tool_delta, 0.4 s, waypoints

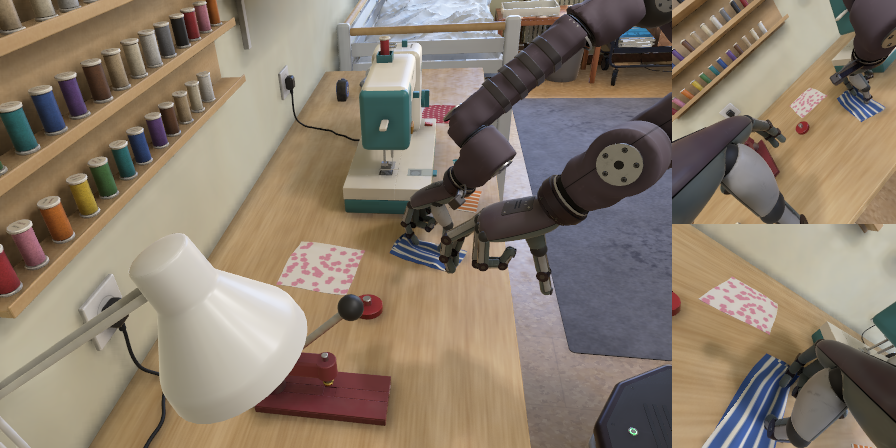R 138 658 911, 0 100 0, -83 0 56, 24, tips 14 14 139, 15 70 140, 7 35 80, -9 32 70, -22 31 62. L 194 502 606, -8 100 4, 90 9 -43, 114, tips 15 25 137, 23 -109 140, 7 -109 140, -9 -32 70, -22 -31 62. Camera 674, -5 55 84, 100 8 0

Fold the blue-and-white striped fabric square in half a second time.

R500500502500500500493t501505500i501495500m500500500r500500499l500500500 L500500500t500500500i500500500m500500499l501500500
